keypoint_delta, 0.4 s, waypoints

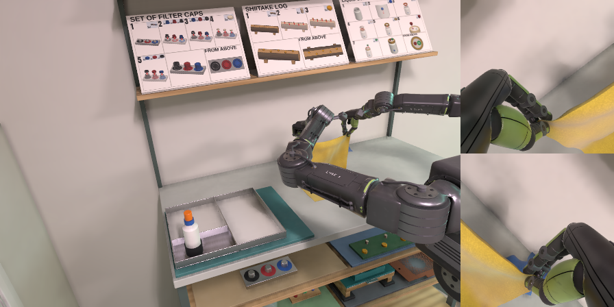R 468 485 1207, -8 96 26, -50 -26 82, 0, tips 15 36 124, 24 47 124, 7 48 126, -10 43 56, -22 42 51. L 267 488 1143, -9 96 26, 23 28 -93, 0, tips 15 -37 124, 25 -47 125, 6 -46 124, -10 -43 56, -22 -42 51. Base. Camera 699, -4 41 91, 100 9 0

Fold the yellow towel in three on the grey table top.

R505516480503502495498500502t504534483i494485492m497483489r499500500l501499501 L507516481501500498501500498t505464482i493515492m498515491r499500500l501501500 B500500500
